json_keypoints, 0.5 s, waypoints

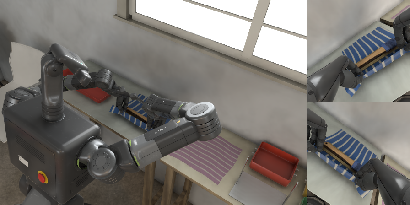R 471 -104 830, -17 14 -98, 98 7 -16, 0, tips 14 40 124, 21 51 126, 4 50 125, -12 47 122, -28 49 109. L 477 70 828, -17 -13 -98, -98 9 15, 0, tips 15 -39 124, 22 -51 126, 4 -50 125, -12 -47 122, -28 -49 109. Base. Camera -319 -608 1757, 65 41 -64, 58 -81 7
{"right": {"points": [490.6, -121.1, 946.8, 460.8, -105.2, 831.2, 480.5, -103.8, 828.0], "thumb": [14.2, 40.0, 124.0], "index": [20.7, 50.9, 125.7], "middle": [3.6, 50.0, 124.9], "ring": [-12.5, 47.0, 122.0], "little": [-27.7, 48.7, 109.2]}, "left": {"points": [497.3, 85.8, 945.3, 467.5, 70.8, 829.6, 487.1, 68.9, 826.5], "thumb": [15.0, -39.2, 124.3], "index": [22.4, -50.7, 125.8], "middle": [4.5, -50.1, 124.5], "ring": [-12.2, -46.9, 121.6], "little": [-27.6, -48.7, 109.3]}, "base": [0.0, 0.0, 0.000]}

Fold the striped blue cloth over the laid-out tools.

{"right": {"points": [519.1, -121.2, 948.4, 478.7, -105.4, 836.1, 498.0, -103.9, 831.2], "thumb": [17.2, 58.1, 117.0], "index": [19.7, 38.0, 120.3], "middle": [4.6, 45.6, 122.4], "ring": [-12.5, 47.4, 122.0], "little": [-27.5, 49.0, 109.2]}, "left": {"points": [525.0, 87.5, 949.5, 484.3, 72.1, 837.2, 503.6, 70.2, 832.2], "thumb": [17.0, -57.7, 117.7], "index": [19.9, -38.7, 121.3], "middle": [4.5, -46.1, 123.5], "ring": [-12.2, -47.6, 122.0], "little": [-27.7, -49.5, 109.3]}, "base": [0.0, -0.1, 0.000]}
